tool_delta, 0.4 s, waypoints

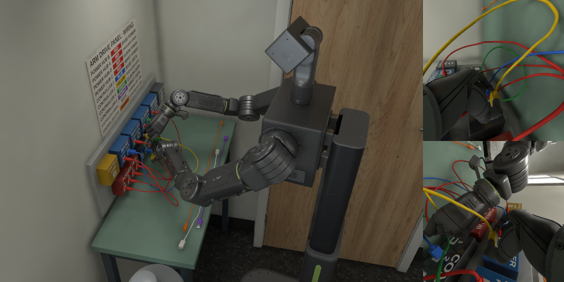R -257 930 1269, -69 72 11, -14 2 -99, 5, tips 15 26 90, 16 51 92, 5 38 53, -9 36 47, -18 35 43. L -246 1048 1276, -66 74 17, -27 -2 -96, 6, tips 15 -25 91, 15 -50 92, 5 -38 52, -9 -36 47, -18 -35 43. Base. Camera 1975, 0 60 80, 100 0 0

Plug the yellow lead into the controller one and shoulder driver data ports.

R494504506500505500495t502509496i501491496m500500500r500499501l500500500 L490501513501501500494t501488495i503511494m500500500r500501500l501501500 B500500500
